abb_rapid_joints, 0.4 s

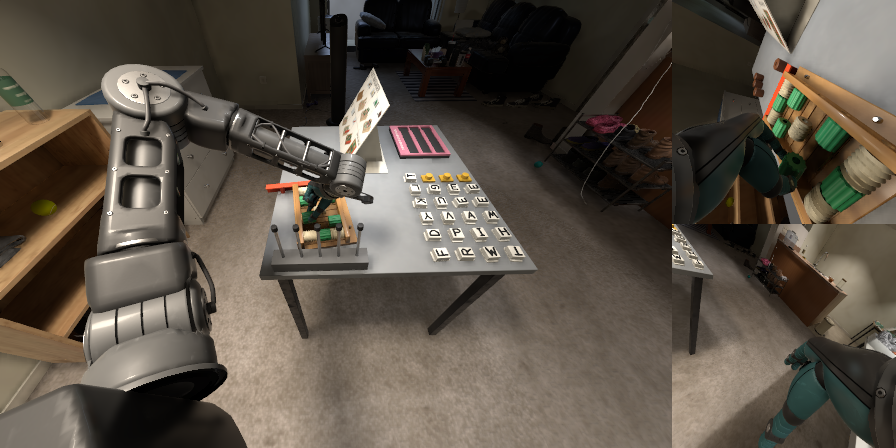R joints 22 115 -14 132 89 -52 43, 433 -365 162, 0 0 -100, 100 0 0, 96, tips 15 -12 123, 21 106 124, 4 106 125, -13 107 122. L joints -13 117 -2 119 82 -98 94, 339 519 73, -53 5 -85, -28 -95 11, 16, tips 15 -26 124, 15 -68 126, 7 -44 64, -10 -42 58. Torso joints 224. Base. Head 63 49. Camera 195 70 555, 30 59 -75, 89 -45 0
T_ROB_R: MoveAbsJ [22.0,114.6,-14.3,132.4,88.7,-51.9,43.0], vmax, fine, tool0;
T_ROB_R: g_MoveTo 96.0;
T_ROB_R: Set_thumb [14.9,-12.0,123.1];
T_ROB_R: Set_index [21.1,105.6,124.2];
T_ROB_R: Set_middle [3.9,106.2,125.3];
T_ROB_R: Set_ring [-12.5,106.7,121.6];
T_ROB_L: MoveAbsJ [-13.1,116.9,-1.5,119.1,81.6,-97.9,93.5], vmax, fine, tool0;
T_ROB_L: g_MoveTo 15.6;
T_ROB_L: Set_thumb [14.8,-25.6,124.3];
T_ROB_L: Set_index [14.8,-68.2,125.6];
T_ROB_L: Set_middle [6.5,-44.1,64.3];
T_ROB_L: Set_ring [-9.8,-42.1,57.7];
Set_torso [223.7];
Set_base [0.0,0.0,0.0];
Set_head [63.0,48.7];

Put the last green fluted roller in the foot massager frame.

T_ROB_L: MoveAbsJ [-14.7,116.4,-1.5,119.0,80.6,-97.1,94.4], vmax, fine, tool0;
T_ROB_L: g_MoveTo 0.5;
T_ROB_L: Set_thumb [14.9,-31.9,123.2];
T_ROB_L: Set_index [15.6,-61.8,124.4];
T_ROB_L: Set_middle [6.5,-44.2,64.5];
T_ROB_L: Set_ring [-9.9,-42.0,57.8];
Set_head [62.9,48.7];
